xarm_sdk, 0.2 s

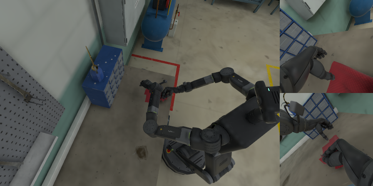R 450 142 57, -31 91 -26, 95 30 -11, 0, tips 15 39 124, 19 51 126, 5 49 125, -13 47 122, -27 49 109. L 596 213 57, 9 -1 -100, -99 -7 -9, 79, tips 15 0 126, 21 -95 126, 4 -92 126, -12 -92 124, -29 -92 108. Camera 84 637 1169, 39 -27 -88, -51 -86 4
right.set_servo_cartesian([450.2, 141.7, 57.1, -158.0, -73.7, 86.0])
right.set_gripper_position(0)
right.move_thumb(15.0, 38.7, 124.3)
right.move_index(19.2, 51.1, 125.8)
right.move_middle(4.8, 48.9, 124.8)
right.move_ring(-12.5, 46.7, 122.1)
right.move_little(-27.1, 49.0, 109.4)
left.set_servo_cartesian([596.2, 212.9, 56.6, -175.1, -1.1, -86.1])
left.set_gripper_position(701)
left.move_thumb(15.0, 0.4, 125.5)
left.move_index(21.0, -95.3, 126.2)
left.move_middle(3.9, -92.1, 126.4)
left.move_ring(-12.2, -92.3, 123.6)
left.move_little(-29.1, -92.0, 108.2)

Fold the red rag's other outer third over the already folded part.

right.set_servo_cartesian([450.0, 141.8, 57.2, -158.0, -73.7, 86.0])
right.move_thumb(17.4, 60.0, 115.9)
right.move_index(19.3, 37.9, 120.4)
right.move_middle(5.0, 43.5, 122.1)
right.move_ring(-12.5, 46.5, 122.0)
right.move_little(-27.5, 49.4, 109.4)
left.set_servo_cartesian([576.0, 222.0, 66.5, -169.1, -1.5, -93.3])
left.set_gripper_position(792)
left.move_thumb(14.9, 5.4, 124.1)
left.move_index(21.0, -99.1, 125.3)
left.move_middle(3.9, -99.0, 124.8)
left.move_ring(-12.2, -100.3, 121.6)
left.move_little(-28.1, -100.0, 105.2)
